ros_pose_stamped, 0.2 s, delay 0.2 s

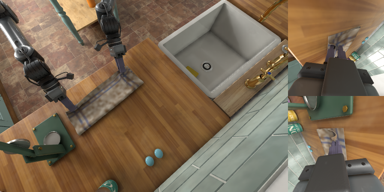R 355 -283 936, 67 -6 -74, -74 -5 -67, 2. L 334 23 935, 65 -29 -70, 74 5 67, 16. Base. Camera 699 -90 1549, -27 18 -95, 62 79 -3
right_pose: {position: {x: 0.3549, y: -0.2828, z: 0.9365}, orientation: {x: -0.669, y: 0.651, z: -0.279, w: 0.227}}
right_gripper: {position: 0.0019}
left_pose: {position: {x: 0.3336, y: 0.0234, z: 0.9350}, orientation: {x: 0.673, y: 0.631, z: 0.149, w: 0.355}}
left_gripper: {position: 0.0156}
base: {forward: 0.0000, left: 0.0000, turn_left: 0.000}

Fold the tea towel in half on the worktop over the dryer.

right_pose: {position: {x: 0.3528, y: -0.2823, z: 0.9373}, orientation: {x: -0.669, y: 0.651, z: -0.279, w: 0.227}}
right_gripper: {position: 0.0159}
left_pose: {position: {x: 0.3312, y: 0.0230, z: 0.9350}, orientation: {x: 0.674, y: 0.631, z: 0.149, w: 0.355}}
left_gripper: {position: 0.0159}
base: {forward: 0.0000, left: 0.0001, turn_left: 0.000}
